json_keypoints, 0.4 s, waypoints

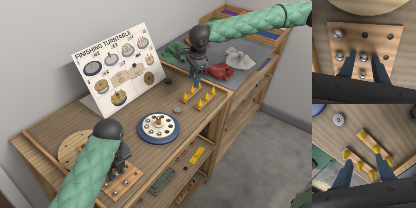R 740 -89 134, 0 0 -100, 93 -36 0, 48. L 604 399 32, 0 1 -100, 5 -100 -1, 34. Camera 162 564 761, 59 -45 -67, -61 -80 0
{"right": {"points": [739.6, -88.9, 253.9, 708.1, -77.1, 133.8, 771.7, -101.4, 134.0]}, "left": {"points": [604.5, 398.3, 152.5, 605.8, 372.3, 32.3, 602.9, 425.7, 32.7]}}

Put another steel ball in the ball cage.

{"right": {"points": [739.5, -89.1, 254.0, 708.0, -77.3, 133.9, 771.6, -101.5, 134.1]}, "left": {"points": [604.9, 398.5, 152.6, 605.3, 389.2, 32.5, 604.2, 409.1, 32.6]}}
